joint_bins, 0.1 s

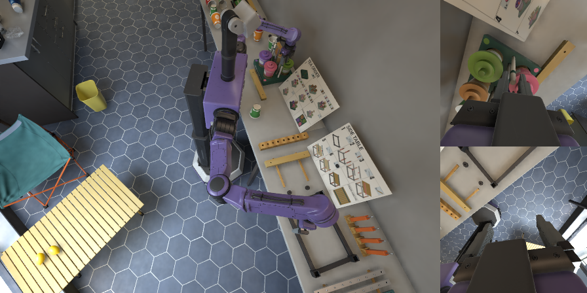R joints 169 80 33 82 -23 -148 58, 412 -572 432, 0 0 -100, 0 -100 0, 94. L joints 95 99 78 109 -61 -102 -4, 386 506 199, 0 0 -100, -72 -69 0, 23. Torso joints 834. Base. Camera 131 -691 1264, -7 40 -91, 99 17 0

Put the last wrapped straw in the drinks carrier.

128 128 128 128 128 128 128 255 131 127 135 130 139 114 139 90 128 128 128 128
